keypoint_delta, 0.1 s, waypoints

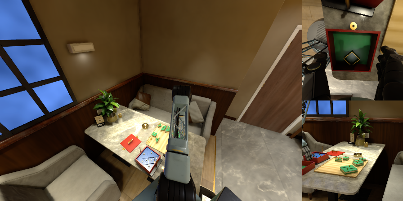R 202 1047 448, 0 100 0, 49 0 87, 152, tips 0 -90 177, 30 91 178, 0 89 178, -30 92 178. Base. Camera 1172, 0 55 84, 100 0 0

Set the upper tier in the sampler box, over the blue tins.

R500509500506500510494500491t500508499i500489500m500490500r500489501 B500500500
